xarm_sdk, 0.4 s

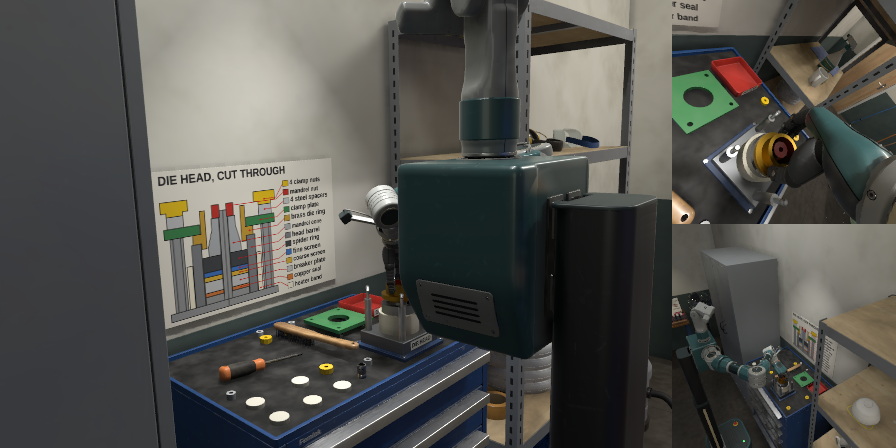R 462 -331 150, 0 0 -100, 31 -95 0, 48, tips 16 13 124, 24 76 126, 6 77 126, -10 43 56, -22 42 51. Base. Camera -296 634 496, 69 -70 -16, -72 -70 -4
arm.set_servo_cartesian([462.5, -331.2, 149.6, 179.9, 0.0, 17.8])
arm.set_gripper_position(422)
arm.move_thumb(15.5, 13.5, 124.5)
arm.move_index(23.7, 75.7, 125.6)
arm.move_middle(5.7, 76.6, 125.7)
arm.move_ring(-10.0, 42.7, 56.0)
arm.move_little(-21.9, 41.8, 50.7)
base.move(0.0, 0.0, 0.0)

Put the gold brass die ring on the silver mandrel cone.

arm.set_servo_cartesian([464.1, -334.3, 148.3, 184.2, 0.3, 17.9])
arm.set_gripper_position(291)
arm.move_thumb(16.5, 37.5, 120.4)
arm.move_index(23.0, 65.4, 123.5)
arm.move_middle(5.7, 64.6, 121.7)
arm.move_ring(-10.1, 42.9, 55.9)
arm.move_little(-21.5, 41.8, 50.7)
base.move(-0.1, -0.1, 0.0)
